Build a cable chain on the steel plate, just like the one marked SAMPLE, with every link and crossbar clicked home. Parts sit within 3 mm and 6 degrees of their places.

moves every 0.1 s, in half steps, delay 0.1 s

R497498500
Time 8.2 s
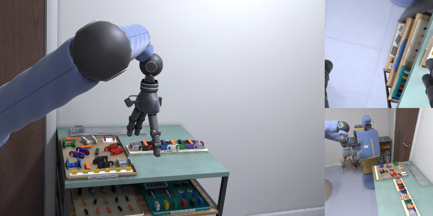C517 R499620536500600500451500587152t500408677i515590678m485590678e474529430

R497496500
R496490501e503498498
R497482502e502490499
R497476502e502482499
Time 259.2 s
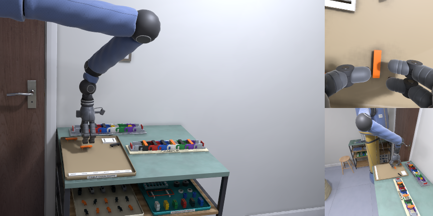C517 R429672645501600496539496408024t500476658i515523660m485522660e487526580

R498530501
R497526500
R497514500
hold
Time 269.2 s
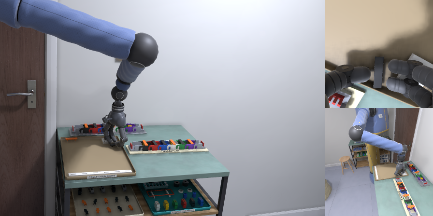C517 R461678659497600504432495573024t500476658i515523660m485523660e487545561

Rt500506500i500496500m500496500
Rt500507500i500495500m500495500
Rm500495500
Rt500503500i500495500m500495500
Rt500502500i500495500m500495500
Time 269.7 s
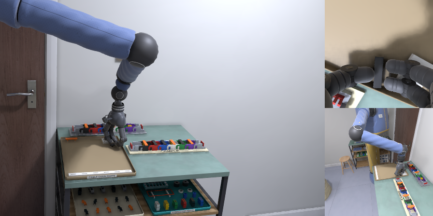C517 R461678659497600504432495573014t500482658i515519660m485519660e487545561

Rt500502500i500495500m500495500
Rt500503500i500495500m500495500
Rt500503500i500495500m500495500
Rt500500499i500500499m500499499
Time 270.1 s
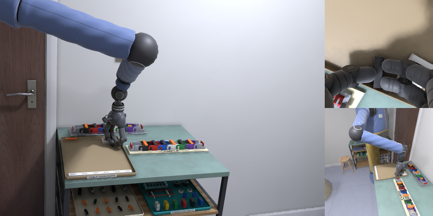C517 R461678659497600504432495573007t500484659i515514660m485514660e487545561

Rt500502498i500499498m500498498
Rt500504497i500498498m500497498
Rm500497498
Rt500505497i500496499m500496498
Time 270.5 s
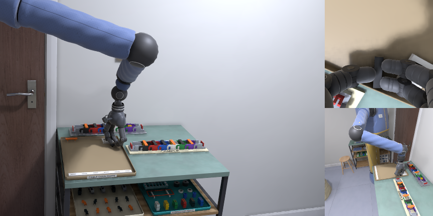C517 R461678659497600504432495573007t500484659i515513660m485513660e487545561

R495496496
R492494496
R493492498i500496498
R496488498
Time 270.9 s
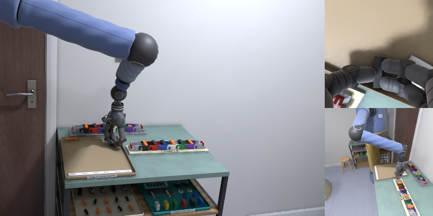C517 R461678659497600504432495573007t500484659i515513660m485513660e487545561

R499480498
R498472501
R498456504500498500500e506476501
R497446510500494500500
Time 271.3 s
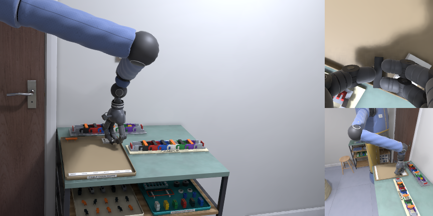C517 R461674659497600504432495573007t500484659i515513660m485513660e488544560

R499454528500482500500
R499476551500468500500
R500490583497452500500
R502494604497440500500
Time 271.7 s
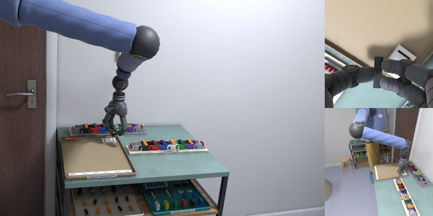C517 R461667666496600504421495561007t500484659i515513660m485513660e488539565

R503494619500432500500e472492622
R504494620502428499500e466486624
R503492623500426497500
R503492619500428497500
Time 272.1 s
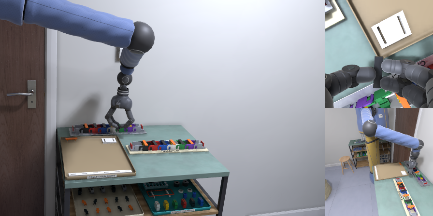C517 R462666691495600501401495515007t500484659i515513660m485513660e483537589

R500496603502438499500
R503500580502450499500
R502506552503466498500
R500510530503482498500
